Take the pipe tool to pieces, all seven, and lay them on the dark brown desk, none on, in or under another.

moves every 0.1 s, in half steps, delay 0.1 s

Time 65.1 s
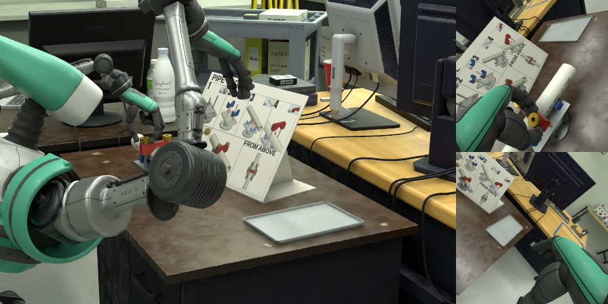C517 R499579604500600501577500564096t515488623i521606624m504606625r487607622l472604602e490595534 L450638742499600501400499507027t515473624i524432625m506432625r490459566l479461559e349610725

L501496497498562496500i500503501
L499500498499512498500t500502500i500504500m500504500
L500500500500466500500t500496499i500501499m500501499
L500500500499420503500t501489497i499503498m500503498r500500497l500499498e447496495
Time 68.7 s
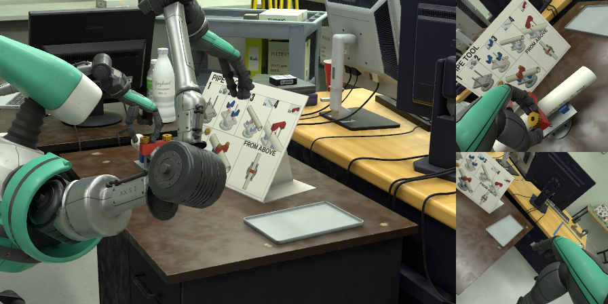C517 R499579604500600500577500564096t515488623i521606624m504606625r487607622l472604602e490595534 L450638742499600501403499474030t515475624i523431625m506430625r490460566l479461559e346608724

L501500502497608497500t500502501i500500501m500500501r500500501l500500501
L502500499497586497500t500496500i500503501m500505500e558498507
L502498499497548499500i500503501
L500496500500498500500t500496500i500505500m500505500
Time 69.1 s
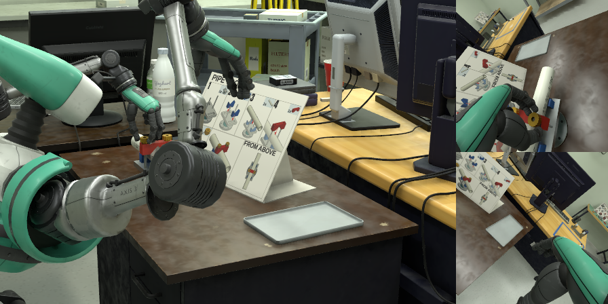C517 R499579604500600500577500564096t515488623i521606624m504606625r487607622l472604602e490595534 L450638743500600500410500544026t515474624i523433626m506432625r490460566l478461560e355610726

L498498501500450500500t500499500i500502500m500501500
L498498501500410500500t501492498i500504499m500503499r500499499l501500499
L497498499500390500500t502484495i499508497m499507497r500500497l501500497
L499498498500384500500t502480493i498511496m499510495e458484488
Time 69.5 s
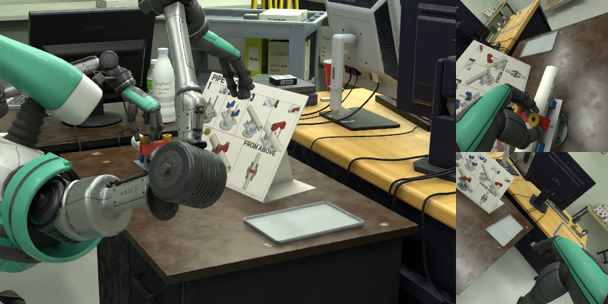C517 R499579604500600500577500564096t515488623i521606624m504606625r487607622l472604602e490595534 L450638743500600500402500521021t515471624i524436626m507435625r490460566l479461560e351609726

L499498498500384500500t502482494r500500497
L501498497502382499500t502481494i498512496m500511496r500500497l501500497
L501498497502380499500
L502498499500378500500m500510497r500500497
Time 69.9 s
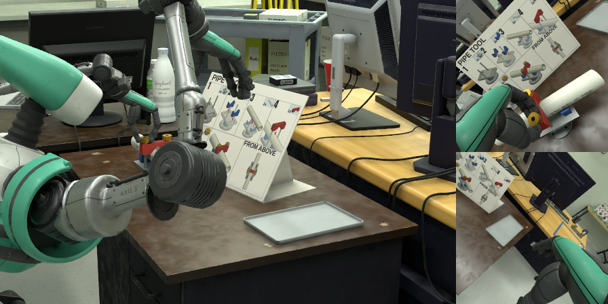C517 R499579604500600500577500564096t515488623i521606624m504606625r487607622l472604602e490595534 L451638742500600500417500445018t515469624i524436625m506436624r490460562l479461557e347606724

L500498500501378502500t503481494r500500497l500500498
L500498500501378502500
L500498500501378502500i498511497r500499497l500499498e607458481
L500498500499378503500
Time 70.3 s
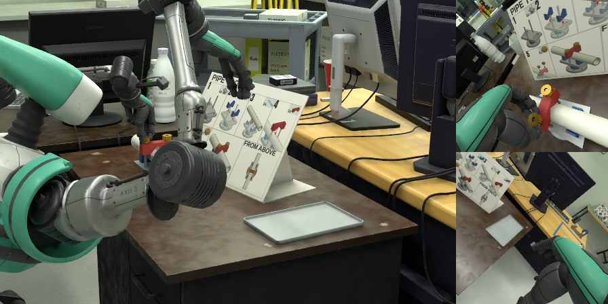C517 R499579604500600500577500564096t515488623i521606624m504606625r487607622l472604602e490595534 L451638743501600500485500401018t515470624i524437625m506437625r490460559l479461554e361599724

L499498498499386503500t501488496i499506498m500505498r500500499e605474471
L499500498499410503500t500497500i500501500m500501500r500501501l500501501e579480472
L499498498501448502500t501500500i500499500m500499500
L499498498501498502500t500501500i500499500m500499500
